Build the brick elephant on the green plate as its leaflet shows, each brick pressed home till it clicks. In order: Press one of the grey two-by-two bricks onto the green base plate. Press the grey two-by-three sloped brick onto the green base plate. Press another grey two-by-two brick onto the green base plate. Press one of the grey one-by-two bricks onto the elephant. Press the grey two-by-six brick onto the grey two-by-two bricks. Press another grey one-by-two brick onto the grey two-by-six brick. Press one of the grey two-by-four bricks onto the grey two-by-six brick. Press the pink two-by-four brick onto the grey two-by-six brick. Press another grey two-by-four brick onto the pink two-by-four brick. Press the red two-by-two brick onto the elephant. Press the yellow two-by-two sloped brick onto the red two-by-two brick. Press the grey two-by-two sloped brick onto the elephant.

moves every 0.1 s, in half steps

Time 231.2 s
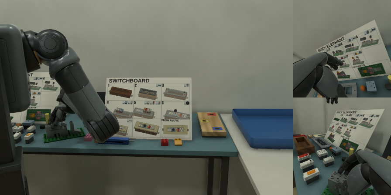C516 R389614544446583483454488588024t517528623i525567624m506569625r486543556e466581451 L340561567500600500539500408096t517513622i529394623m506393625r482393621e286501481

R504508498
R501510497
R501514497t503531488i499483495m500483493
R503518496t504534486i498481494m500481492
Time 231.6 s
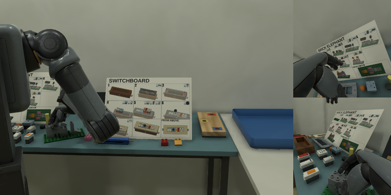C516 R390615544446582483454488588024t518528623i525568625m506569625r486543556e466581451 L340561566500600500539500408096t517513622i529394623m506393625r482393621e286501481

R503520496t504537483i498479493m500480491
R503524496
R503528496t504537483
R502530495
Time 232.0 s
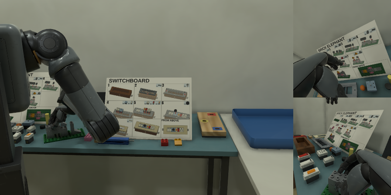C516 R390615544445582484454486588023t518529622i525568625m506569625r486543556e466581450 L340560566500600500539500408096t517513622i529394623m506393625r482393621e286501481

R502532495
hold
hold
R503514496t502527490i499484495m500485494
